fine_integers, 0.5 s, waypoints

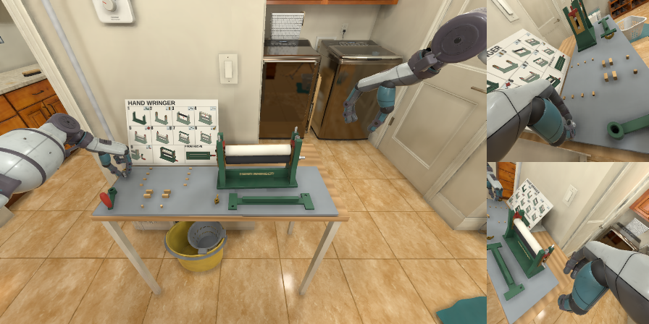R 724 -396 327, 0 -1 -100, 92 39 0, 48, tips 21 24 153, 34 93 155, 10 92 155. L 891 451 46, 1 0 -100, -43 90 0, 3, tips 22 -38 153, 25 -70 155, 9 -54 81. Base. Head -4 38. Camera 221 -6 589, 79 -6 -62, -8 -100 0
72427,-39631,32666,17398,26111,-56,4790,2105,2394,15296,3402,9258,15452,960,9189,15459,89130,45110,4562,-6947,30529,-9,349,2176,-3848,15301,2497,-7045,15481,892,-5428,8059,0,0,0,-765,6638

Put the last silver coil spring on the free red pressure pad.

72412,-39640,32680,17397,26108,-51,4815,2133,2448,15331,3399,9260,15449,958,9203,15465,88416,38491,12530,-5383,30895,-49,0,2282,-5020,14999,2662,-5888,15089,892,-5530,7923,7,-6,2,-758,6638
